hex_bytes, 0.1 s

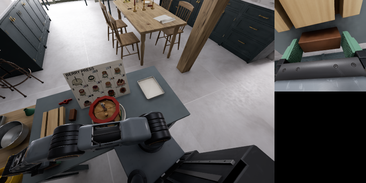R -510 724 -7, 1 100 0, 94 0 35, 94. Base. Camera 1522, 0 82 57, 100 0 0

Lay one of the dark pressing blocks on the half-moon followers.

8007FF7F98008008006CF800800800
